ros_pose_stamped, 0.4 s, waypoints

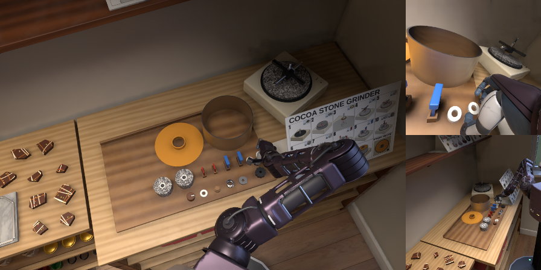R 142 -510 51, 31 5 -95, 26 -96 3, 23, tips 13 14 91, 14 64 91, 5 36 62, -8 34 56, -18 33 50. Base. Camera 22 -8 1156, 27 -39 -88, -89 -46 -7
pose: {position: {x: 0.1423, y: -0.5099, z: 0.0511}, orientation: {x: -0.978, y: -0.134, z: -0.158, w: 0.005}}
gripper: {position: 0.0234}
thumb: {thumb_x: 0.0132, thumb_y: 0.0142, thumb_z: 0.0909}
index: {index_x: 0.0137, index_y: 0.0639, index_z: 0.0914}
middle: {middle_x: 0.0054, middle_y: 0.0365, middle_z: 0.0625}
ring: {ring_x: -0.0084, ring_y: 0.0339, ring_z: 0.0557}
little: {little_x: -0.0181, little_y: 0.0329, little_z: 0.0503}
base: {forward: 0.0000, left: 0.0000, turn_left: 0.000}

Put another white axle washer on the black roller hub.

pose: {position: {x: 0.1356, y: -0.5290, z: 0.0079}, orientation: {x: -0.979, y: -0.134, z: -0.156, w: 0.006}}
gripper: {position: 0.0232}
thumb: {thumb_x: 0.0136, thumb_y: 0.0141, thumb_z: 0.0910}
index: {index_x: 0.0137, index_y: 0.0641, index_z: 0.0915}
middle: {middle_x: 0.0054, middle_y: 0.0365, middle_z: 0.0626}
ring: {ring_x: -0.0085, ring_y: 0.0341, ring_z: 0.0552}
little: {little_x: -0.0177, little_y: 0.0330, little_z: 0.0499}
base: {forward: -0.0001, left: -0.0001, turn_left: 0.000}
